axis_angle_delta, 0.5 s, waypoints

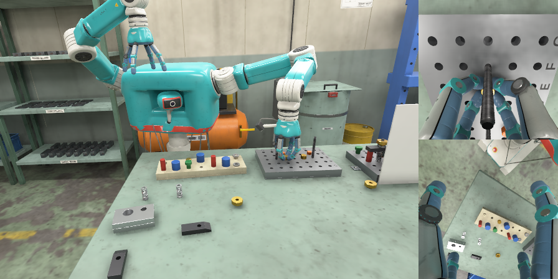R 352 39 322, 0 0 -100, 0 100 0, 126, tips 0 -73 123, 72 0 123, 0 72 123, -72 0 123. L 376 517 37, 0 0 -100, -53 -85 0, 12, tips 0 12 123, 12 0 123, 0 -14 123, -13 0 123. Base. Camera 1156 452 395, -91 -22 -36, -22 97 -4

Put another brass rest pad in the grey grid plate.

right position: 0.0 0.0 0.0
left position: 0.0 0.0 -0.2; rotation: -0.46 0.85 -0.26 0.1; gripper: 2.6; thumb: 0.0 0.8 0.0; index: 0.7 0.0 0.0; middle: 0.0 -0.7 0.0; ring: -0.7 0.0 0.0
